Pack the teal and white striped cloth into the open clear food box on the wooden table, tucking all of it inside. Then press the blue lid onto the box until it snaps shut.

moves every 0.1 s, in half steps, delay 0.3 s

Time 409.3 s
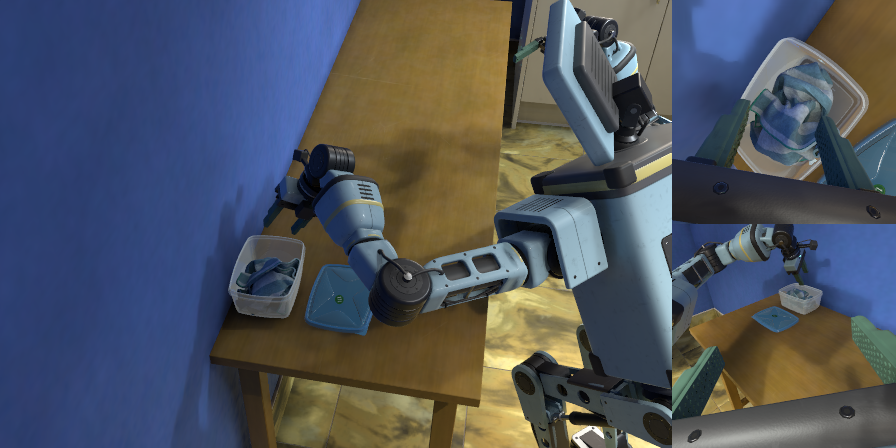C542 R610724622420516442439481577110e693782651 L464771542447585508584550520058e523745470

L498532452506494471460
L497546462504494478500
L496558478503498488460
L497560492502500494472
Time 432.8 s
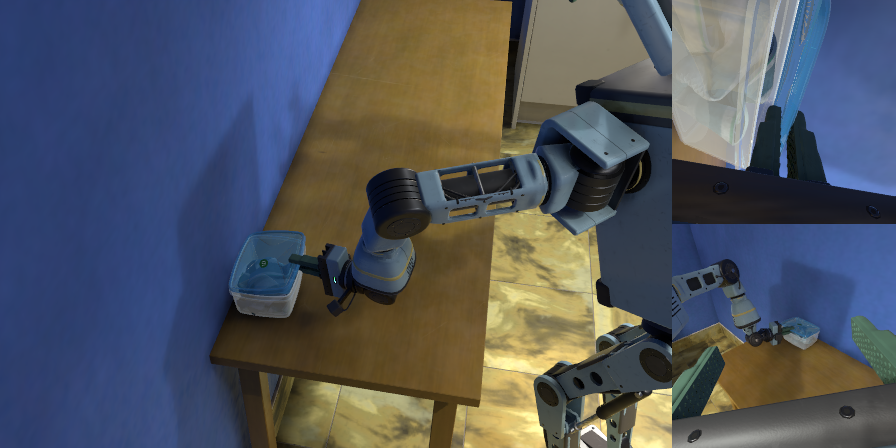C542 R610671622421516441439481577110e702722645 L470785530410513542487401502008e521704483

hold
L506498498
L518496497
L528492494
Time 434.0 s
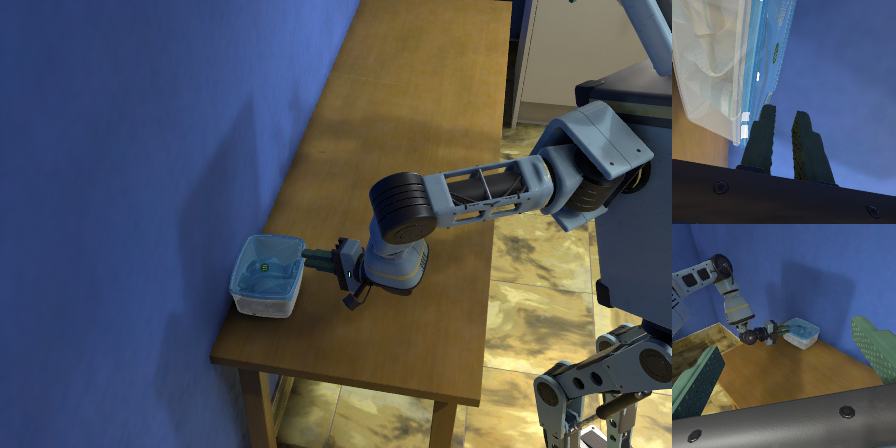C542 R610671622421516441439482577110e702722645 L478780528411520540480402505010e523699474

L462484507488490469500
L460494507488488469500
L457508509488490471500
L455516514488490473500
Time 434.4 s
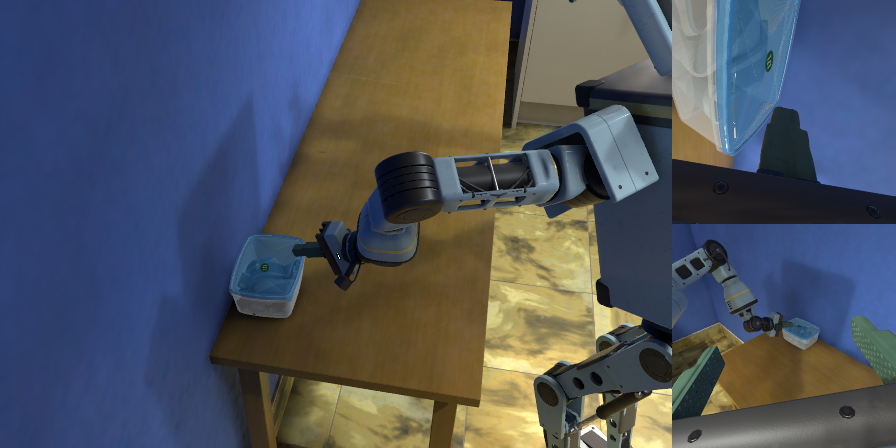C542 R610671622421516441439481577110e702722645 L472776530415541533460409510000e525686474

L455522514488490473500e498474582
L457522515490492473500e499484590
L467518513492494479500e502490578
L477512510495496484500
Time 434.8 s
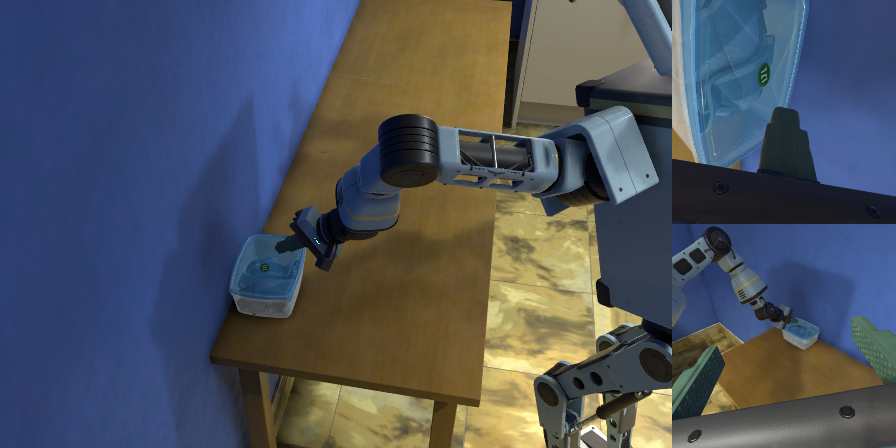C542 R610671622421516441439481577110e702722645 L463777532424561522441420514000e525677485

L488506505
L496502500498498496500
hold
L500498500500500500500
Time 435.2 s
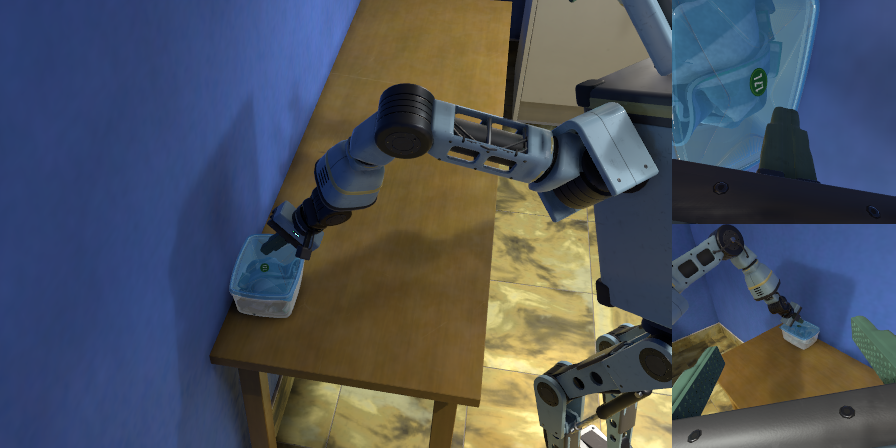C542 R610671622421516441439481577110e702722645 L456781534433573515428432515000e525675502

hold
hold
L502516502
L502530502
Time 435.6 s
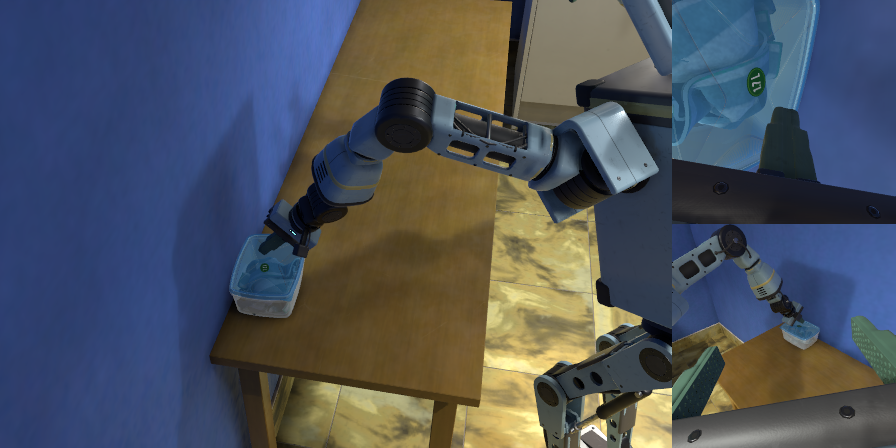C542 R610671622421516441439481577110e702722645 L455781534435574514427433515000e525675504

L502532500
L500526500
L502520498
L500514500
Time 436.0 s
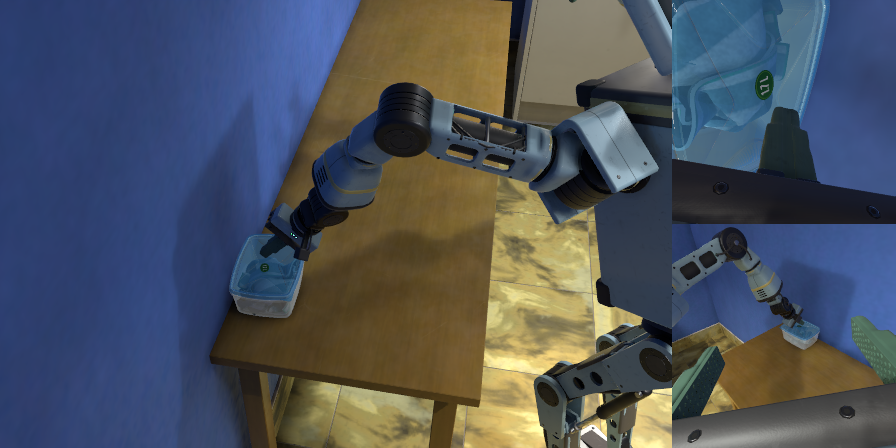C542 R610671622421516441439481577110e702722645 L455785535435574514427433515000e524677504

L500514500
L500516500
L500516500
hold
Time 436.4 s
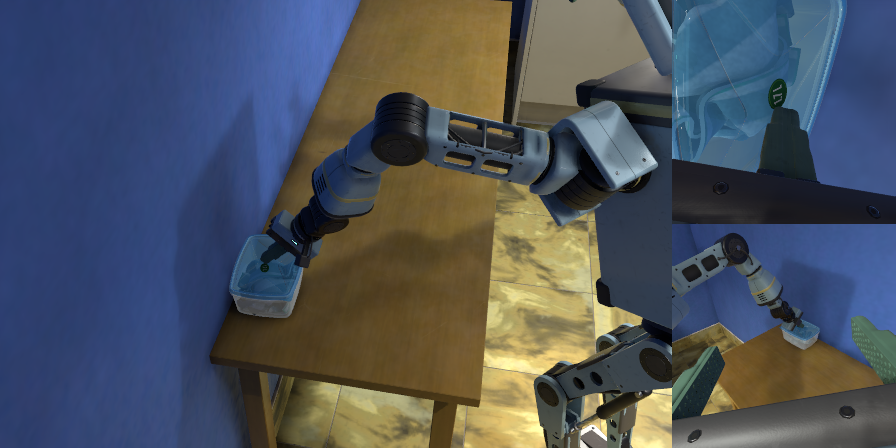C542 R610671622421516441439481577110e702722645 L455788534434574514428433515000e523681503

hold
L500490500
L502464500500500496514
L508436497500500500510
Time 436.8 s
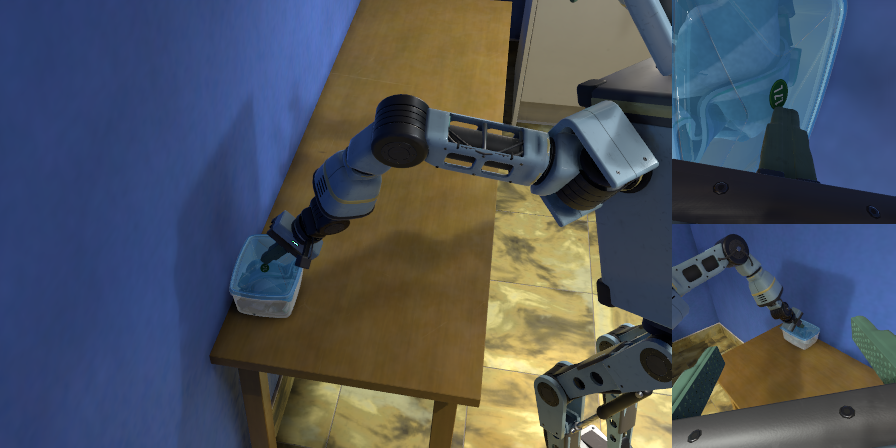C542 R610671622421516441439481577110e702722645 L455789534433573514428432515000e523682503

L526420494500500500534
L551420486e535414483
L569426481500500500540e537420465
L575432478500498500534e537434439
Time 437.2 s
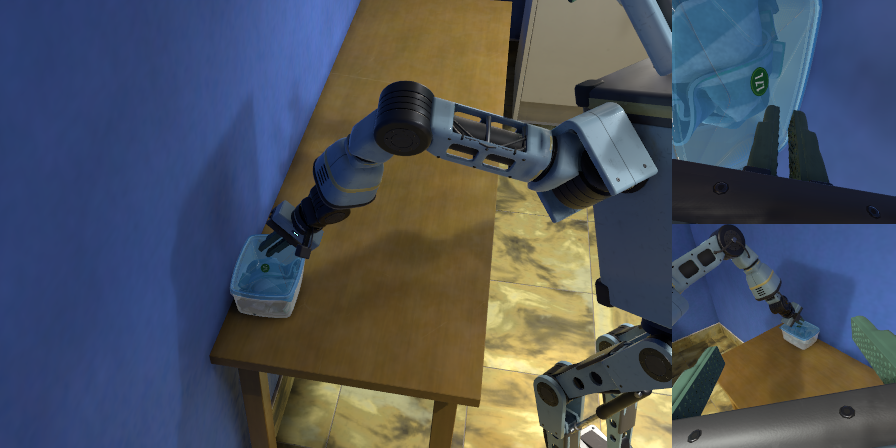C542 R610671622421516441439481577110e702722645 L457780534434574514428433515012e525675502

L573438480500498500532e535448429
L559454485e530462448
L539468491e522476468
L520486496e511488483
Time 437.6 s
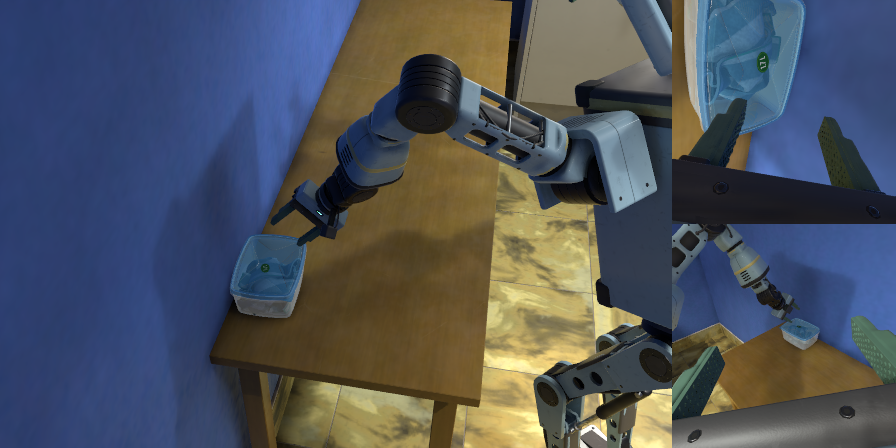C542 R610671622421516441439481577110e702722645 L471764531434574514427433515070e532658494

L506494500e504496494
hold
hold
hold
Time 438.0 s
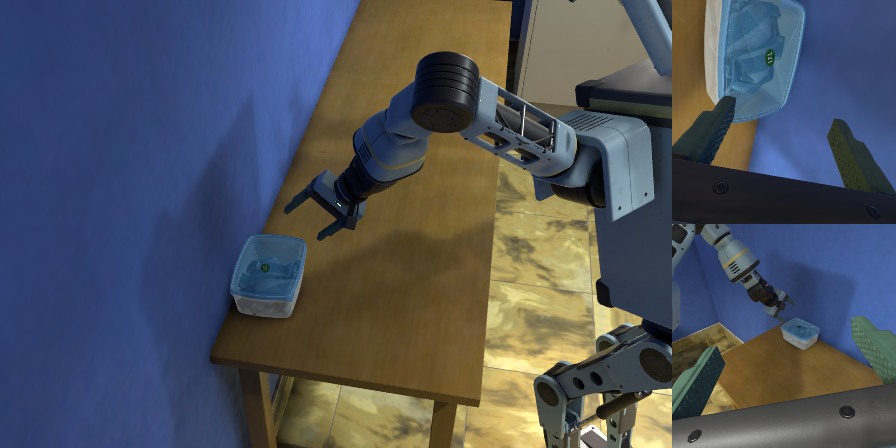C542 R610671622421516441439481577110e702722645 L479758530434574514428433515081e537652485

hold
hold
hold
hold
